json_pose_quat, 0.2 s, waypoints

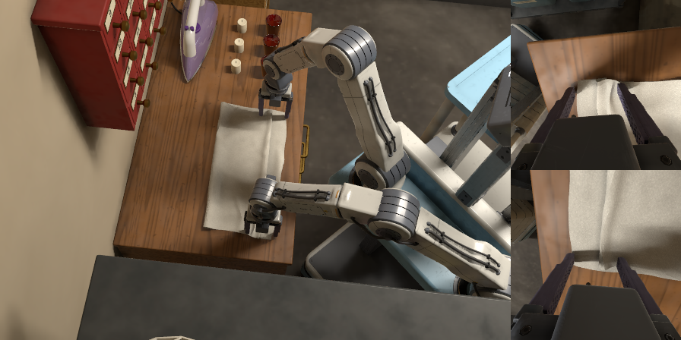R 312 -548 20, 0 0 -100, 71 -71 0, 64. L 573 -286 19, 0 0 -100, 71 -71 0, 64. Camera 926 70 1440, -29 -32 -90, -78 63 2
{"right": {"position": [0.312, -0.548, 0.020], "rotation": [0.000, 0.924, 0.383, 0.000], "gripper": 0.064}, "left": {"position": [0.573, -0.286, 0.019], "rotation": [0.002, 0.924, 0.383, 0.002], "gripper": 0.064}}

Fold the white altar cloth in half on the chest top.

{"right": {"position": [0.310, -0.545, 0.019], "rotation": [-0.001, 0.924, 0.383, -0.001]}, "left": {"position": [0.569, -0.283, 0.019], "rotation": [0.000, 0.924, 0.383, 0.002]}}
